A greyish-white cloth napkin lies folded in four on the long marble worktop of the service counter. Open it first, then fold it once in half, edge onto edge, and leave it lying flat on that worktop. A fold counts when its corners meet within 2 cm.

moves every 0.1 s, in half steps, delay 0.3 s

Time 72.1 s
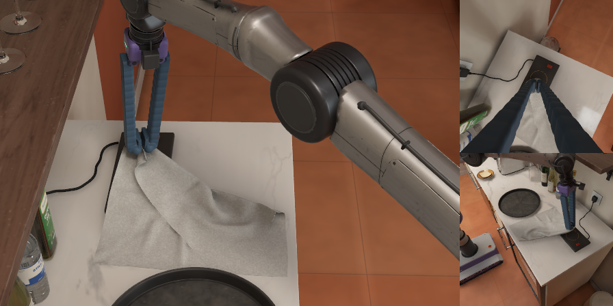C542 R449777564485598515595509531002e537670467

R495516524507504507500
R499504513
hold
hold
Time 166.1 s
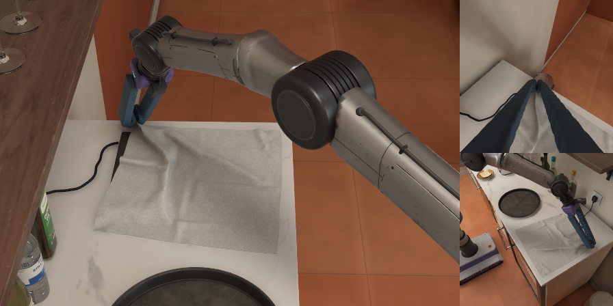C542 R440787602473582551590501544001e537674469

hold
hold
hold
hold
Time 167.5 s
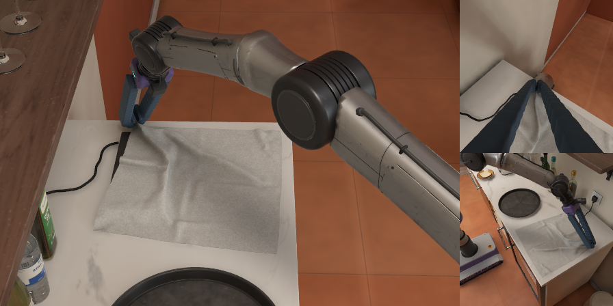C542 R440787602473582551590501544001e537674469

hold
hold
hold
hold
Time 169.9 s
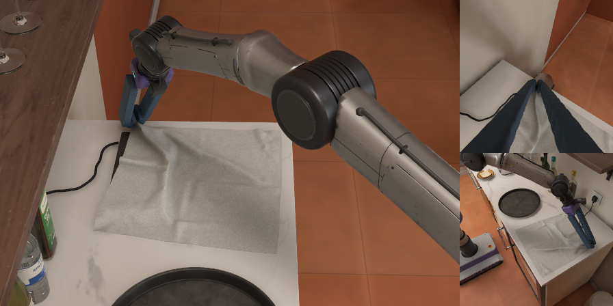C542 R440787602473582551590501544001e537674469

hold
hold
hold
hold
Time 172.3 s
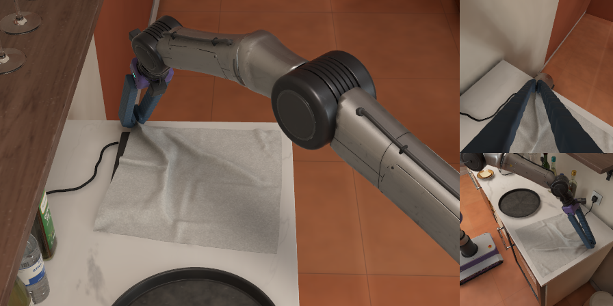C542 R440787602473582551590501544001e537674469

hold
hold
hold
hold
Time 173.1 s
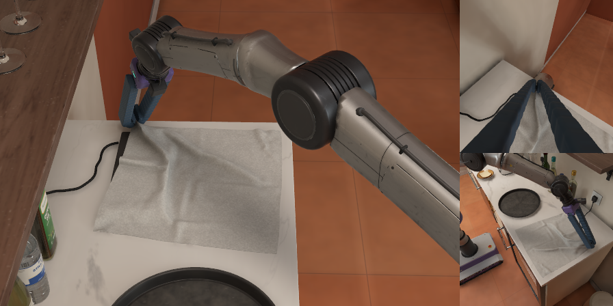C542 R440787602473582551590501544001e537674469

hold
hold
hold
hold
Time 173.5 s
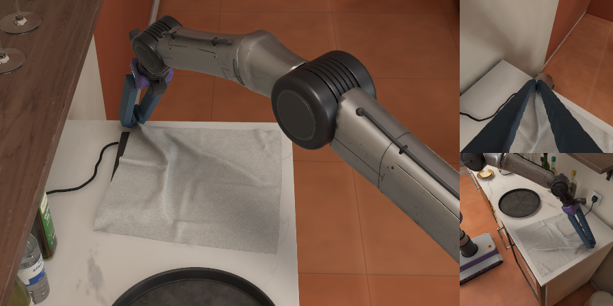C542 R440787602473582551590501544001e537674469

hold
hold
hold
hold
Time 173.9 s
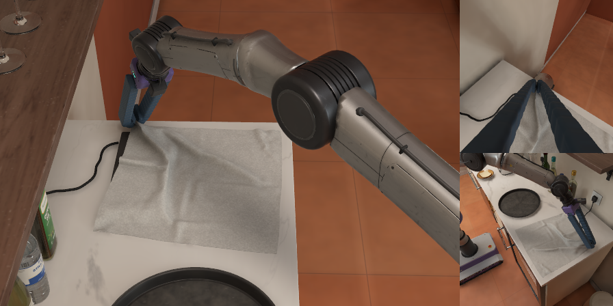C542 R440787602473582551590501544001e537674469

hold
hold
hold
hold
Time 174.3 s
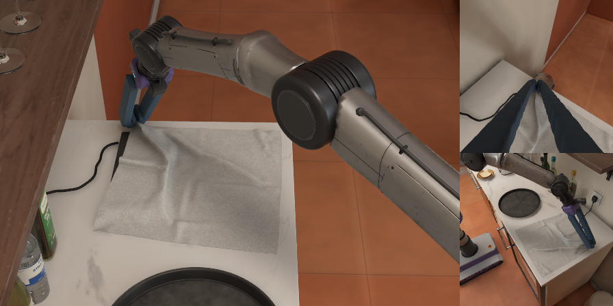C542 R440787602473582551590501544001e537674469

hold
hold
hold
hold
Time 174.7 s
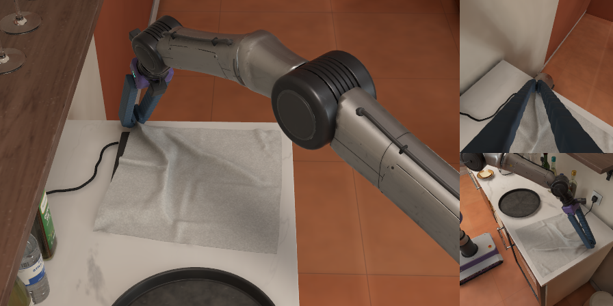C542 R440787602473582551590501544001e537674469

hold
R504490499494502505500
R506482495488504511500
R511470492481504518500
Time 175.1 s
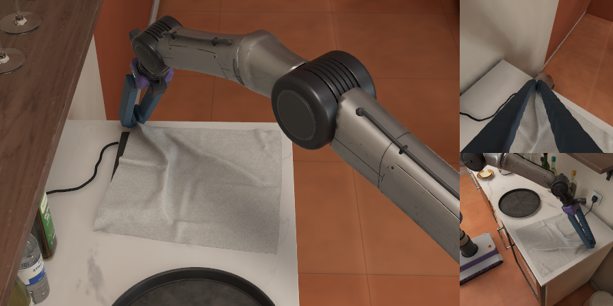C542 R440787602473582551590501544001e537674469

R516458488477506526500
R521452488477510529500
R524452485475510528500
R525454487475512528500
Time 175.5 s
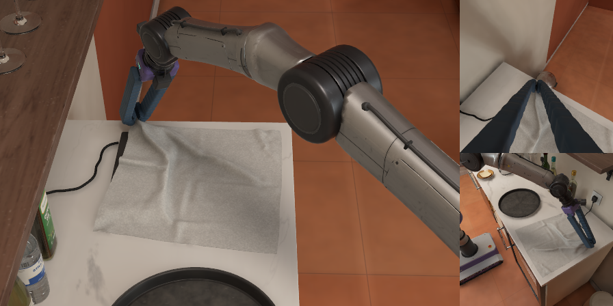C542 R441785601469583546591511541001e541672471

R528454487475512528500
R532456489477514529500
R535458490478514528500
R534462493477514526500
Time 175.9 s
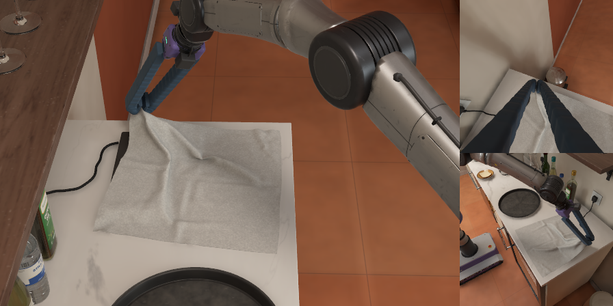C542 R445775598456582536589535529001e552659475

R535464494477516526500
R542468497480518527500
R546470499482518526500
R552472500482518526500
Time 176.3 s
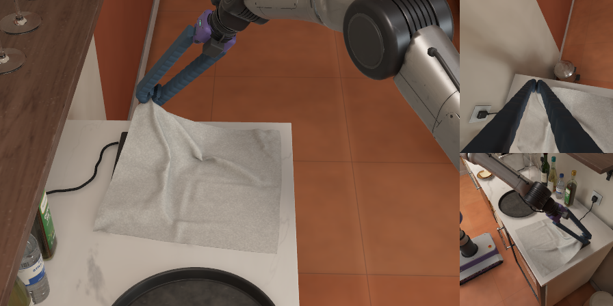C542 R452766596443577529582556511001e563649478

R557474503482518526500
R562476504482520526500
R565476505484520526500
R564484500484520526500
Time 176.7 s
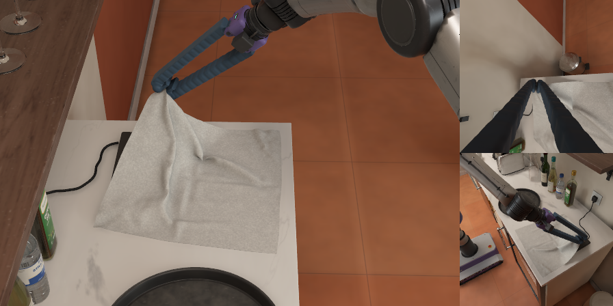C542 R462760597433569528569572491001e575640479

R563492499484520526500
R562502497486520525500
R564514496489518525500
R567530494499514526500
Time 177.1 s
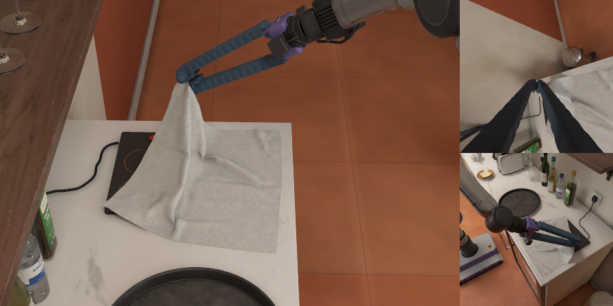C542 R476756597425558532551581472001e586634480

R573542492509510523500
R575550495520510520500
R573556495524508520500
R568562498527508520500
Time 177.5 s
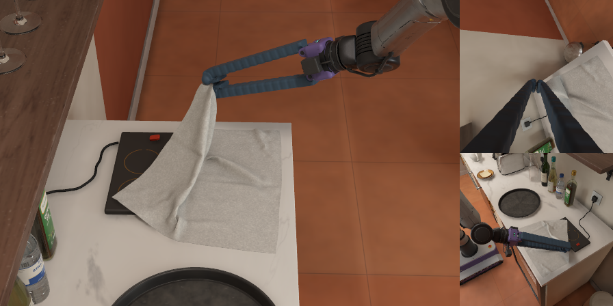C542 R491760596420546539530587460001e595634483

R562564504527508520500
R556568506522508516500
R551574510514506512500
R536558509
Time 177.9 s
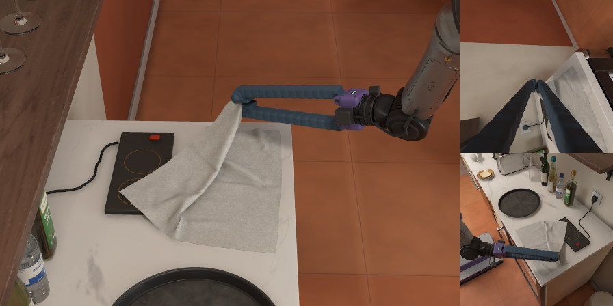C542 R507773596418527551515595473001e603649493

R522540506
R508518501
hold
hold
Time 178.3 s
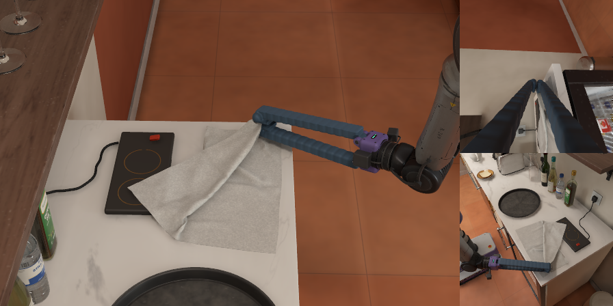C542 R518788598418513556505599484001e610672501

hold
hold
hold
hold
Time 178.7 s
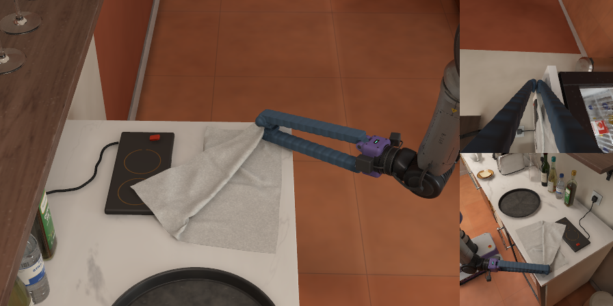C542 R519790598418514556506598484001e610674502

hold
hold
hold
hold
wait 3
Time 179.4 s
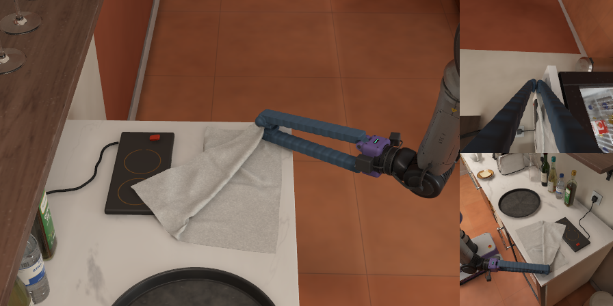C542 R519790598418514556506598483001e610674502

hold
hold
hold
hold
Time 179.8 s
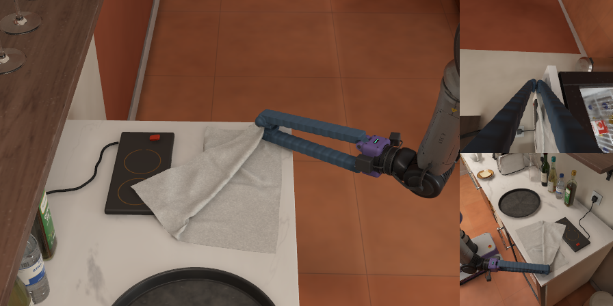C542 R519790598418514556506598483001e610674502

hold
hold
hold
hold
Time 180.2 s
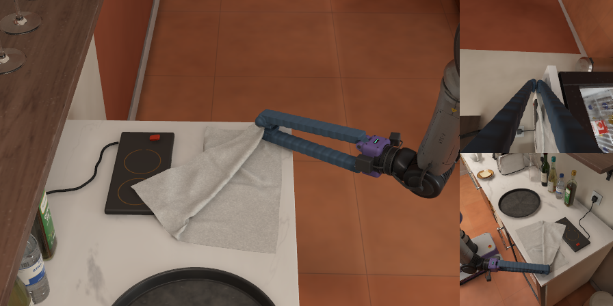C542 R519790598418514556506598483001e610674502

hold
hold
hold
hold
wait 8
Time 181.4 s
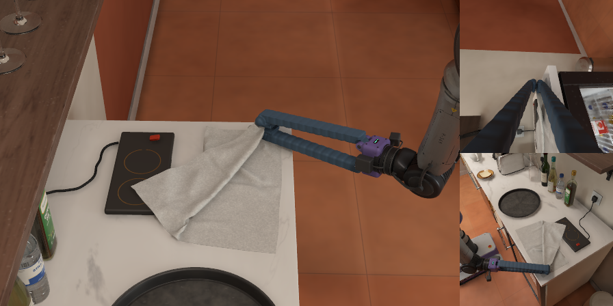C542 R519790598418514556506598483001e610674502

hold
hold
hold
hold
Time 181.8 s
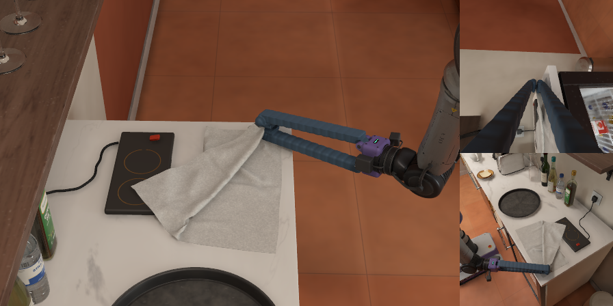C542 R519790598418514556506598483001e610674502

hold
hold
hold
hold
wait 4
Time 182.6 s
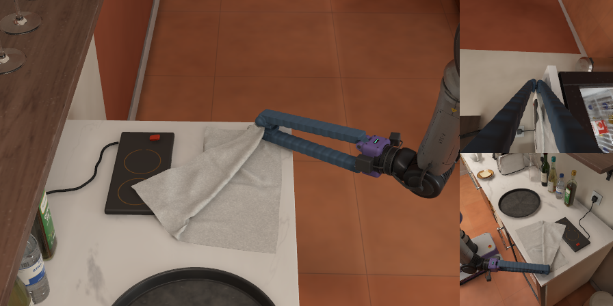C542 R519790598418514556506598483001e610674502

hold
hold
hold
hold
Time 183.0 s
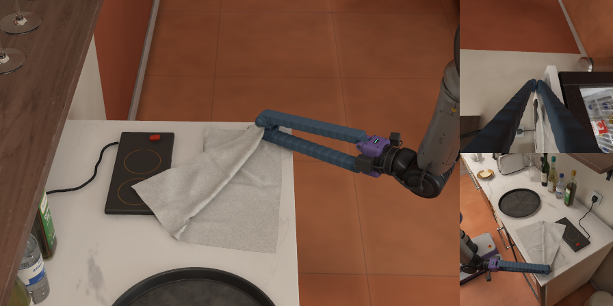C542 R519790598418514556506598483001e610674502

hold
hold
hold
hold
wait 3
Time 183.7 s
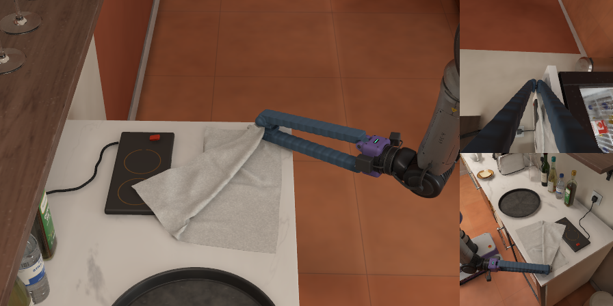C542 R519790598418514556506598483001e610674502

hold
hold
hold
hold
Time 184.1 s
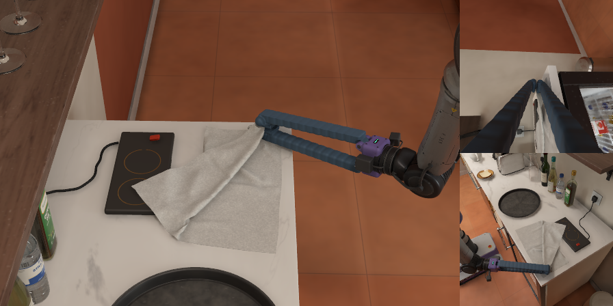C542 R519790598418514556506598483001e610674502

hold
hold
hold
hold
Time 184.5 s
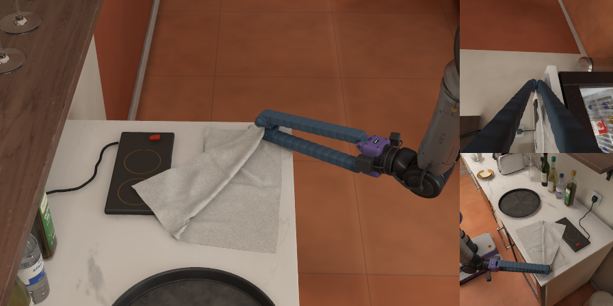C542 R519790598418514556506598483001e610674502

hold
hold
hold
hold
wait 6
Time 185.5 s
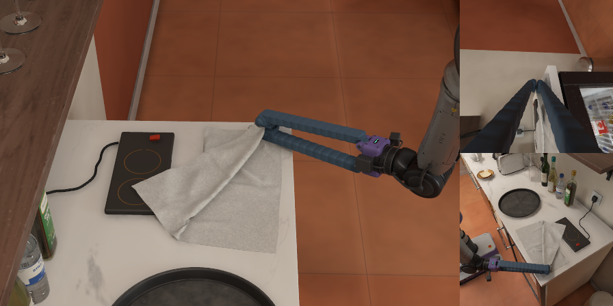C542 R519790598418514556506598483001e610674502

hold
R508498501
R517494503501500502513
R514486502
R506482501500500500528
R500484500
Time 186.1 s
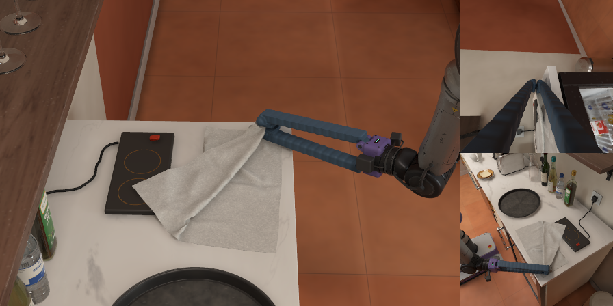C542 R520790599418514556506598483002e611674502

R502490496
R513494491
R523490484
R535472477
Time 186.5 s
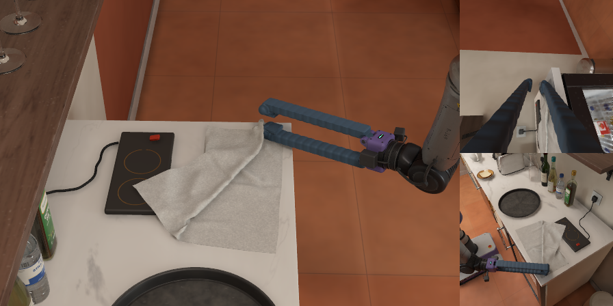C542 R521786599418513556505599484034e612671502

R537456473497498500506
R526442471488494497500
R513440473477492492500
R503448473469492491500
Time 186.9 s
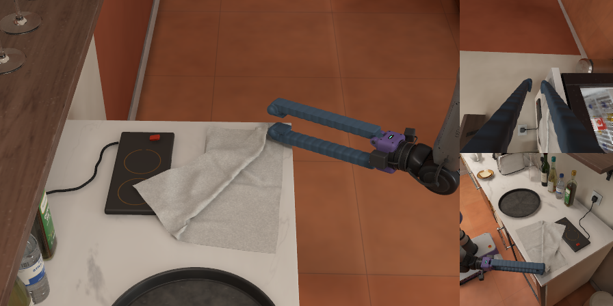C542 R527783595419514557505598483034e615667501

R497460472464492491500
R487472475464494491500
R475478476463496490500
R457482474465498489500
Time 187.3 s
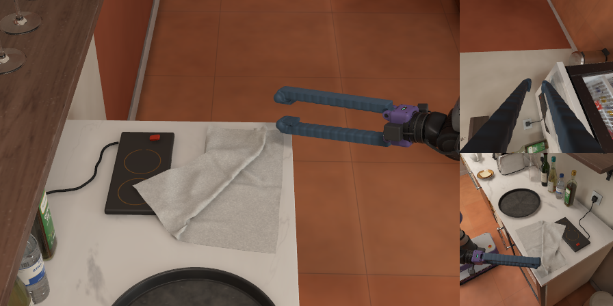C542 R530771589418527550511594466040e620646494

R445484475465498489500
R436486477465500489500
R436490477466502487500
R437492474469502488500
